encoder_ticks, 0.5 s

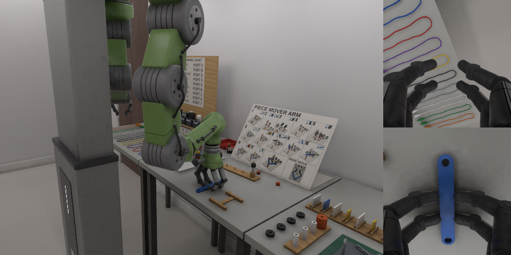R joints -24 -25 18 104 139 120 70, 312 -94 -1, 0 0 -100, -4 100 0, 17, tips 19 -17 131, 18 16 131, -18 17 131, -18 -17 132. L joints 66 -20 72 66 107 163 16, 236 550 195, 0 0 -100, -91 42 0, 30, tips 18 23 147, 18 -23 147, -18 -23 146, -18 23 147. Torso joints 764. Base. Camera -314 -778 480, 59 76 -25, 79 -61 2
1776,1768,2250,3236,3628,3419,2847,17,19,-17,131,18,16,131,-18,17,131,-18,-17,132,2801,1822,2865,2798,3265,3897,2228,30,18,23,147,18,-23,147,-18,-23,146,-18,23,147,764,0,0,2048

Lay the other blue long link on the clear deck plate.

1776,1768,2250,3236,3628,3418,2847,0,19,-11,127,18,6,125,-18,5,125,-18,-4,125,2801,1821,2865,2798,3265,3897,2228,30,18,23,146,18,-23,147,-18,-23,146,-18,23,147,764,0,0,2048
